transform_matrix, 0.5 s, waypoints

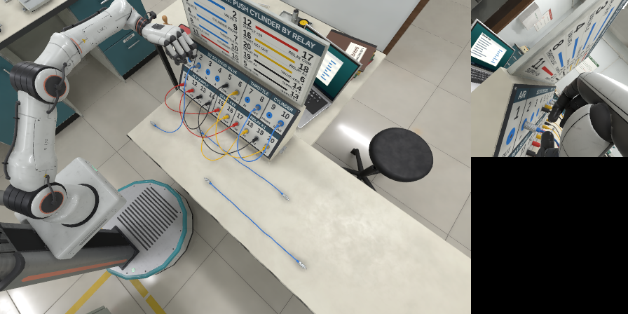R 777 30 204, -2 -58 -81, 36 -76 54, 8, tips 24 46 155, 25 88 157, 9 62 105, -14 57 94, -30 56 84. Base. Camera 399 -587 892, 24 26 -93, 65 -76 -5
matrix: 0.933 0.360 -0.020 0.777 0.283 -0.764 -0.580 0.030 -0.224 0.535 -0.815 0.204; gripper: 0.008; thumb: 0.024 0.046 0.155; index: 0.025 0.088 0.157; middle: 0.009 0.062 0.105; ring: -0.014 0.057 0.094; little: -0.030 0.056 0.084
base: 0.000 0.000 0.000

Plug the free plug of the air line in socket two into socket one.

matrix: 0.933 0.353 -0.072 0.720 0.305 -0.881 -0.362 0.046 -0.191 0.316 -0.929 0.227; thumb: 0.024 0.045 0.155; index: 0.024 0.088 0.157; middle: 0.009 0.062 0.106; ring: -0.014 0.058 0.093
